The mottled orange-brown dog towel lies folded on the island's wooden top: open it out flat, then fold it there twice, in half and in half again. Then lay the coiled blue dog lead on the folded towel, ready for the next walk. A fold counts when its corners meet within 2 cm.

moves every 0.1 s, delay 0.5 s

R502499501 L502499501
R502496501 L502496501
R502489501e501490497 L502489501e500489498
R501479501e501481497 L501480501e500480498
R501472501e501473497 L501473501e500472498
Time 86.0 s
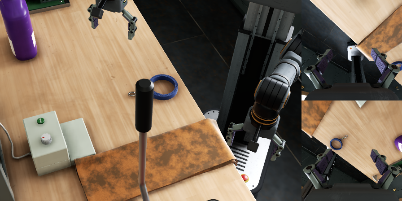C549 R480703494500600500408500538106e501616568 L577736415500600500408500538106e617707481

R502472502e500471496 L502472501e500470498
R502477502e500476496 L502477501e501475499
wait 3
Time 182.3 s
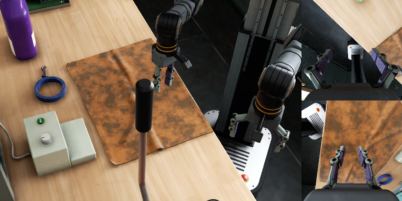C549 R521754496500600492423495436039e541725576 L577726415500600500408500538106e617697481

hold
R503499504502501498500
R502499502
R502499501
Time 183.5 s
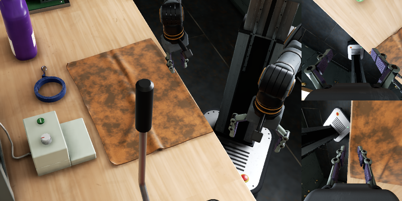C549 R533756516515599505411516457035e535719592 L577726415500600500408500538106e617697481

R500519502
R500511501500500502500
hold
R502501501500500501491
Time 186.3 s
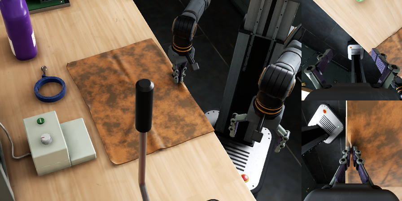C549 R534771517499600500409499457006e562722593 L577726415500600500408500538106e617696481

R497483500500500499490
hold
R499491500
hold
hold
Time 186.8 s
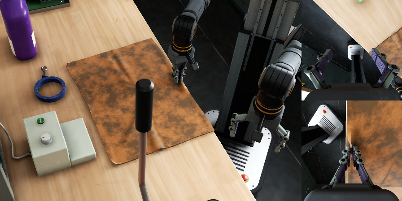C549 R534771517499600500410499457005e561722593 L577726415500600500408500538106e617696481

hold
hold
hold
hold
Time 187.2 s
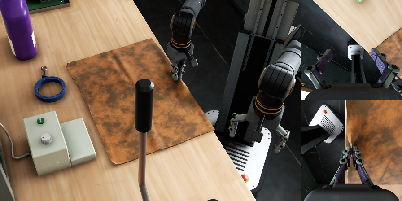C549 R533767516500600500410500457004e557722593 L577726415500600500408500538106e617696481

hold
R492481496501501497500
R483462492502500493500
R473447488503500490500
R467443486504500488500
R460445484
R455448482
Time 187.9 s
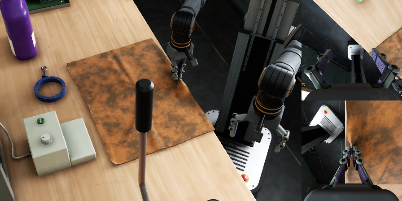C549 R533766516501600500409501458004e556722593 L577726415500600500408500538106e617696481

R451455479500500497500
R447464476
R443475474498500498500
R440485473
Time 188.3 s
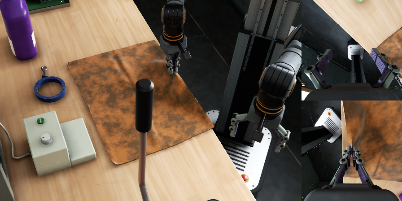C549 R525753512509600502410509458004e524715588 L577726415500600500408500538106e617697481

R438496473497500498500
R439506472497500498500
R441516473498500498500
R444525474500500499500
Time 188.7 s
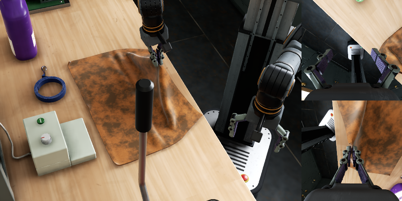C549 R510740505514599503410514458004e507705580 L577725415500600500408500538106e617697481

R449534476502499499500
R456540478504499499500
R466541482
R475539487503499501500
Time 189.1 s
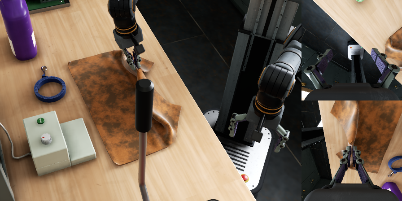C549 R491739496517598501411516457004e504704569 L577726415500600500408500538106e617697481

R482538491502499502500
R485537493502499502500
R486537493
R487536493501499502514
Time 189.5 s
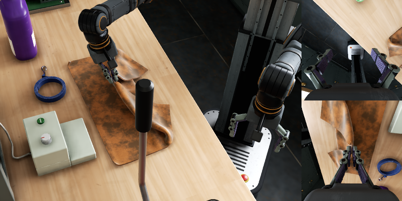C549 R473750488521598504412521458004e507705553 L577726415500600500408500538106e617697481

R491526495501499502513
R495514497501499502523
R497505498
R497500499500500502525
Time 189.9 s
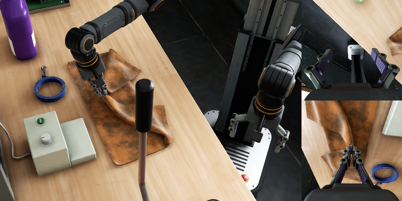C549 R468761485521598506412521458004e508703543 L577725415500600500408500538106e617697481

R496499498
R495497498500500501510
R495490498
R496480499501500501500
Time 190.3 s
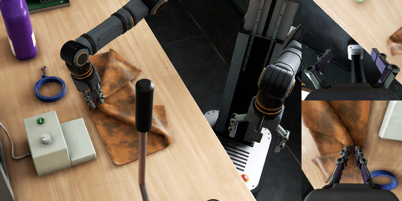C549 R464769483520598507412521457027e509701538 L577726415500600500408500538106e617697481

R502471504
R509466510
R519466520500500501500
R528469529501500501504
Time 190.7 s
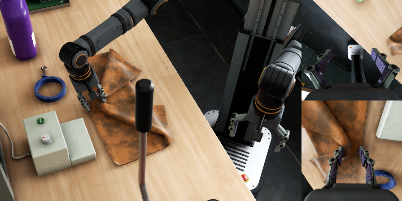C549 R462768482519598507412520457049e508699535 L577726415500600500408500538106e617697481

R536474537501500501500
R542480543501501501500
R544485546502503502500
R545489548502506504493
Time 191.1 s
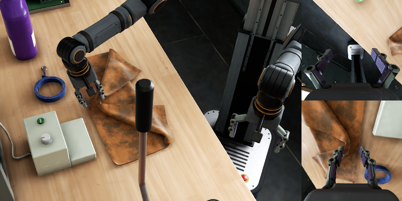C549 R463759483518598507411519458049e508701541 L577726415500600500408500538106e617697481

R544492547502510507500
R544496547502514510490
R544499546503516512500
R543501544505516513493
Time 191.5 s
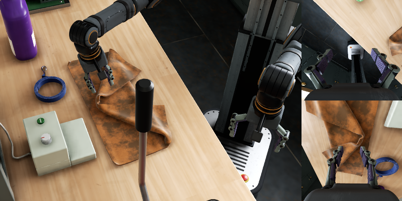C549 R472753493515599507410517459053e507706561 L577726415500600500408500538106e617697481

R542502542509516513500
R538502538511515512500
R527501527510511508500
hold
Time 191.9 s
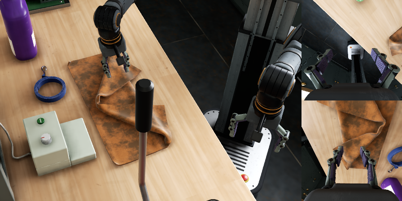C549 R485751509504600508405506471043e503699584 L577725415500600500408500538106e617697481

hold
hold
hold
hold
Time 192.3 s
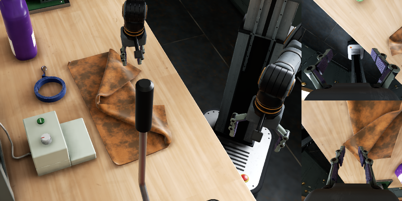C549 R496752520493599516401496485040e505697592 L577725415500600500408500538106e617697481

R501516507498499498500
R501533512495498495500
R501544515492497494500
R500544514490498494500
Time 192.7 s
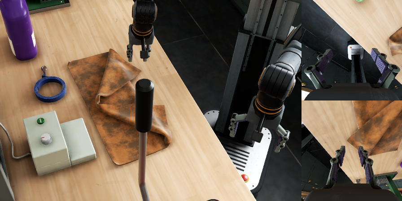C549 R498752522492598520401494488040e506699592 L577726415500600500408500538106e617697481

R501538510491498496500
R501530506492499497500
R502519503
hold
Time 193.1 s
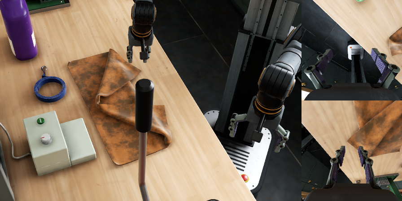C549 R498758524494598518401497487040e506696596 L577726415500600500408500538106e617697481

hold
R501500501499500500490
hold
hold
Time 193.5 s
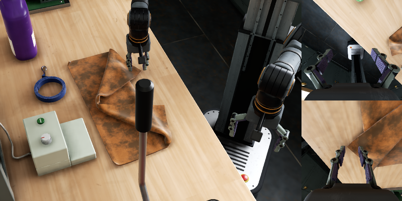C549 R498770527499600509401500485040e506693601 L577725415500600500408500538106e617697481

R501500501500500500500
hold
R502500501
hold
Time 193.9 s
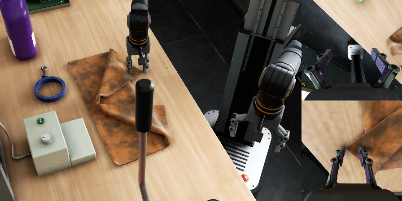C549 R498771527499600507401500485040e506692601 L577726415500600500408500538106e617697481

R502500501500500500490
hold
hold
hold
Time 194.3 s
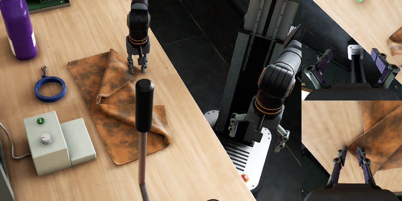C549 R497771527499600507401500485030e506692601 L577726415500600500408500538106e617697481

R501500501500500499490
hold
R501501501
R502500501500500500497
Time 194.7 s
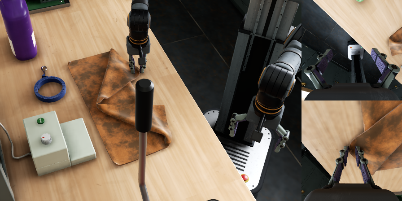C549 R498771527498600507401499485020e506692601 L577726415500600500408500538106e617697481

hold
R502500501
hold
hold
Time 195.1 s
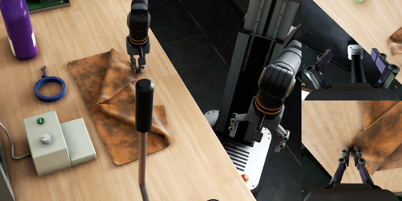C549 R497771527499600506401500485011e506692601 L577726415500600500408500538106e617697481

R501501501
hold
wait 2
R501499501501500499500
R499491501503500499500
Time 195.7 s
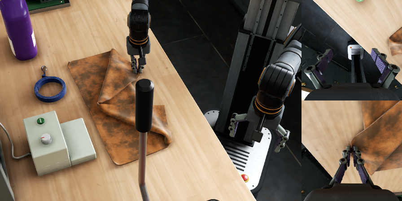C549 R498772527499600506401499485007e506693601 L577725415500600500408500538106e617697481

R497483500504500499500
R497483500504500500500
R498487500503500500495
hold
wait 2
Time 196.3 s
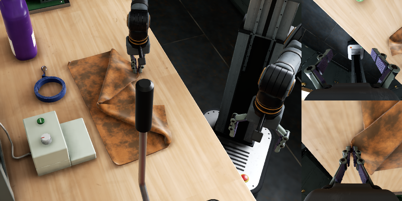C549 R497770527499600508401501485006e505692600 L577726415500600500408500538106e617697481

hold
hold
hold
R490483502504503499500
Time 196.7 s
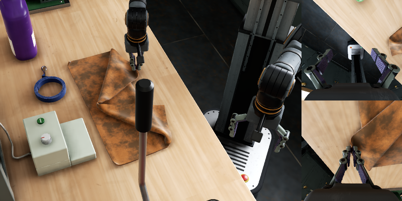C549 R496767526499599511401501485004e504691599 L577725415500600500408500538106e617697481

R477469502508506498500
R463459503511510496500
R454460505510513495500
R447467507507515495500
R443474508502517495500
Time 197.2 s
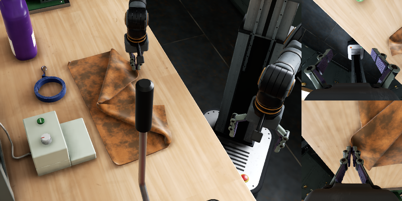C549 R495765527500599513401502486004e504691599 L577725415500600500408500538106e617697481

R440483510497518496500
R439490510493518497500
R438499511489518500500
R438506511486518501500
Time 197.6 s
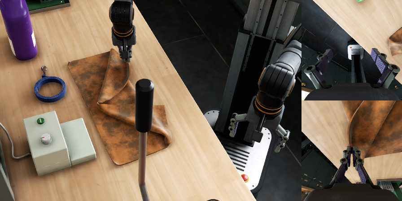C549 R481754527507597522400508500004e496683593 L577726415500600500408500538106e617697481

R439515511486518501500
R443523510489516499500
R455528508492512499500
R467531505495507499500
